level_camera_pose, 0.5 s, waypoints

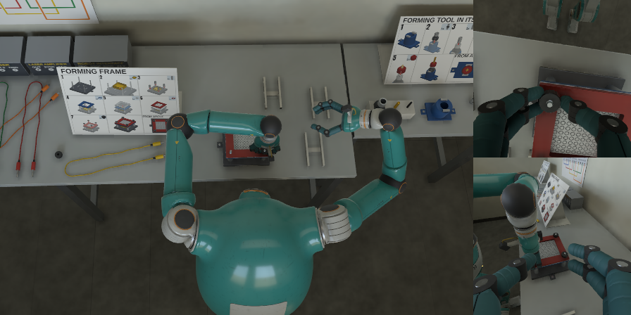R 328 1463 647, -87 45 20, 20 -4 98, 40, tips 0 -29 146, 12 28 146, -12 28 146. L 171 1682 611, 0 100 0, -99 0 -13, 18, tips 0 17 145, 12 -18 146, -12 -18 147. Base. Camera 1784, 4 94 33, 100 -4 0
R582866412413545520520496598040t500500500i500500500m500500500 L543921403500600500401500487018t500500500i500500500m500500500 B500500500

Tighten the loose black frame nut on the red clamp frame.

Ri500499500 L543921402499600500439499421031t500508500i500493500m500494500
